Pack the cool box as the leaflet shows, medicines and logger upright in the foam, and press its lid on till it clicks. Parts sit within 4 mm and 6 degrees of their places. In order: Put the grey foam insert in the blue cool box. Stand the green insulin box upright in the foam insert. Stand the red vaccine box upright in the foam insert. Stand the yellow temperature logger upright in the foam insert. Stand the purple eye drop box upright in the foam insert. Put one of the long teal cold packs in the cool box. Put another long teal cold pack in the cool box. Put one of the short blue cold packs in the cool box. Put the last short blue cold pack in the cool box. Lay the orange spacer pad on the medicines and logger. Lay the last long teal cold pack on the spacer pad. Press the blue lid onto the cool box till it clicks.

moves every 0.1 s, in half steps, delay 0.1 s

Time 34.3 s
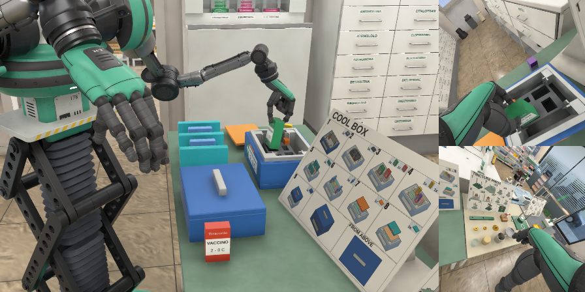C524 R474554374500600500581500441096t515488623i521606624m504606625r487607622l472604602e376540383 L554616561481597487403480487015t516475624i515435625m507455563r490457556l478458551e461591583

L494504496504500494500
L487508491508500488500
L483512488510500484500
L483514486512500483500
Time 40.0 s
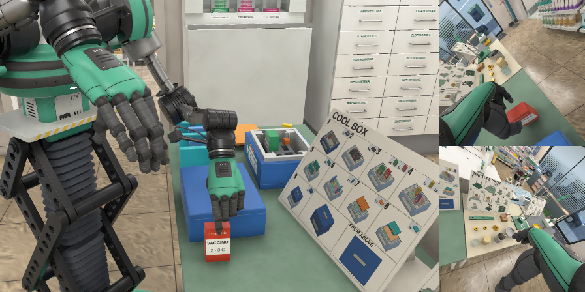C524 R474554374500600500581500441096t515488623i521606624m504606625r487607622l472604602e376540383 L505630438499600500489500599028t515483624i515424626m507456574r490460566l479461560e475597539

L500516500t500495500i500506500
L500508500i500506500
Lt500496500i500506500
Lt500497500i500506500
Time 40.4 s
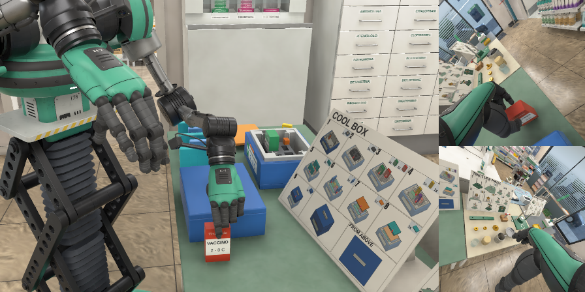C524 R474554374500600500581500441096t515488623i521606624m504606625r487607622l472604602e376540383 L505633438499600500489500599020t515478624i515430626m507456574r490460566l479461560e474597540

Lt500497500i500506500
Lt500496500i500506500
Lt500496500i501506500
Lt500501500i500503499
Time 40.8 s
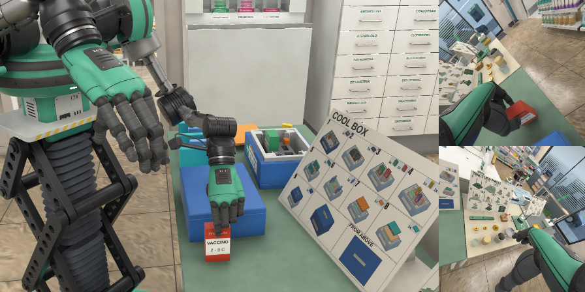C524 R474554374500600500581500441096t515488623i521606624m504606625r487607622l472604602e376540383 L504633438499600500489500599014t515475624i515436626m507456574r490460566l479461560e474597540

Lt501490498i502512496m500500499r500499499l500500499
Lt502478493i504522491m500500497r500500497l500500497
L500496500t503469489i505527488
L500474500m500500497r500500497l501500497
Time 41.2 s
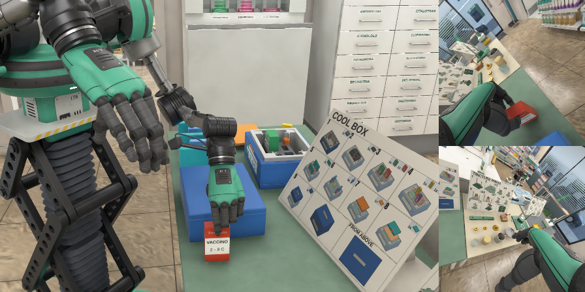C524 R474554374500600500581500441096t515488623i521606624m504606625r487607622l472604602e376540383 L504632438499600500489500599011t515474624i516439625m507456572r490460563l479461557e474597540

L500448500i504528488m500500497r500500497
L502418504500498500500m500500497r500500497l501499498e513492490
L506398513500494500500i504528487m500500497r500500497l500500498
L521398536503486501500
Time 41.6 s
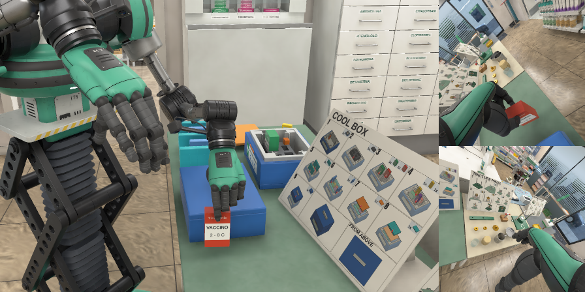C524 R474555374500600500581500441096t515488623i521606624m504606625r487607622l472604602e376540383 L505617439500600499487501599010t515473624i517439626m507456568r490460560l479460554e477595538

L537416562503474503500t504472490m500500497r500499497l500500498
L550444585504464505500
L556468598504458505500t505472490m500500497
L561482604504456505500r499499499l500499499
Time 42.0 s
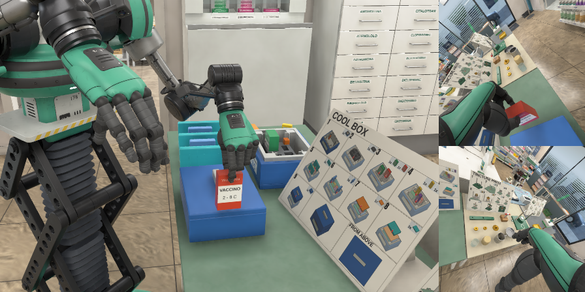C524 R474554374500600500581500441096t515488623i521606624m504606625r487607622l472604602e376540383 L513605453498600501468498595011t515473624i517439626m507456565r491459557l479460552e480594543

L561484604504456505500
L561486604504456505500m500499499r500498499l500499499e491500548
L561488604503456507500
L561488604503454507500
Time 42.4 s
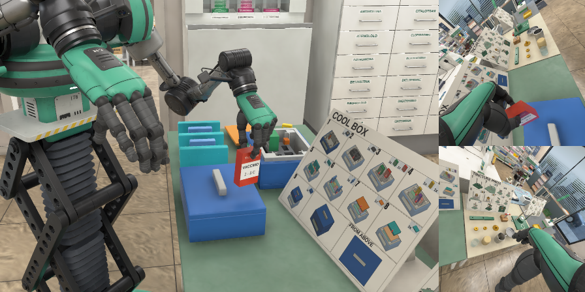C524 R474555374500600500581500441096t515488623i521606624m504606625r487607622l472604602e376540383 L527601477493600501437495577011t516473624i517439626m507455563r490458556l478459551e478594557

L562488606503454505500
L560488607503454505500
L559486605503456505500
L560486607503456505500
